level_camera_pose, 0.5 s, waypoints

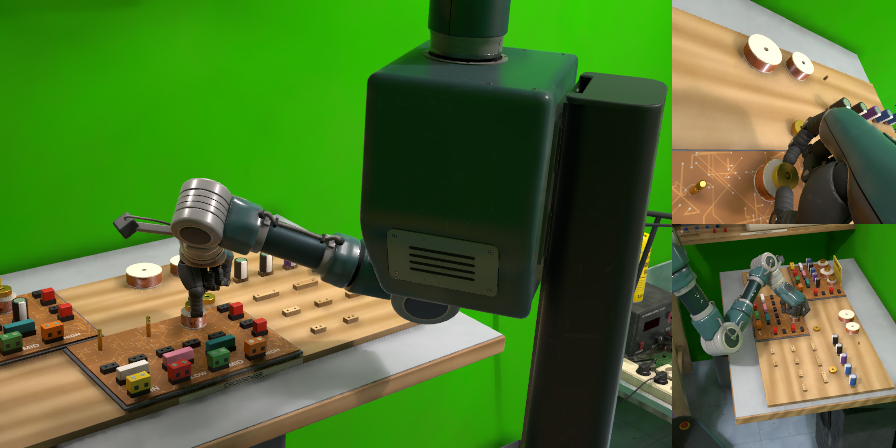R -181 663 1339, 0 100 0, -9 0 100, 10, tips 13 29 107, 18 64 108, 6 43 64, -10 41 58, -21 41 52. Base. Camera 705, 2 36 93, 100 -4 0
R455666585500600500491500600010t500500500i500500500m500500500r500500500l500500500 B500500500

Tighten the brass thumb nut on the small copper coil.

R455664585500600500493500600011t500499500i500501500l500500499
